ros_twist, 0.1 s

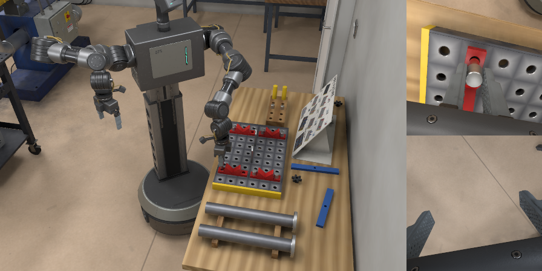R 376 -383 1172, 0 0 -100, 90 45 0, 110. L 609 48 954, 0 0 -100, -80 60 0, 20. Base. Camera 1838 -527 2238, -72 28 -64, 39 92 -3

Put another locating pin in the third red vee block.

right_twist: {linear: {x: 0.000, y: 0.000, z: 0.000}, angular: {x: 0.00, y: 0.00, z: 0.00}}
right_gripper: {position: 0.110}
left_twist: {linear: {x: -0.002, y: 0.003, z: -0.024}, angular: {x: 0.00, y: 0.00, z: 0.00}}
left_gripper: {position: 0.000}
cmd_vel: {linear: {x: 0.000, y: 0.000}, angular: {z: 0.00}}
